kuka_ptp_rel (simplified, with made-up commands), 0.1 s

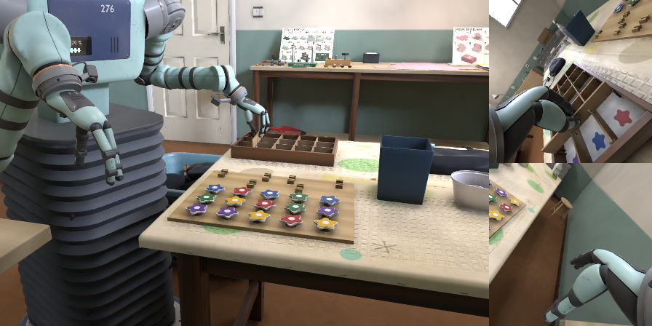R joints 23 15 -7 140 68 -149 82, 419 -197 170, 0 0 -100, 100 0 0, 81, tips 13 -10 103, 18 89 104, 3 89 105. L joints -43 20 26 139 39 -60 33, 217 453 57, 8 12 -99, -91 -40 -12, 0, tips 13 -35 104, 18 -45 105, 3 -45 105. Torso joints 194. Base. Camera 936 -476 364, -61 73 -32, 77 64 0

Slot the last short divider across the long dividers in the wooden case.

; hold
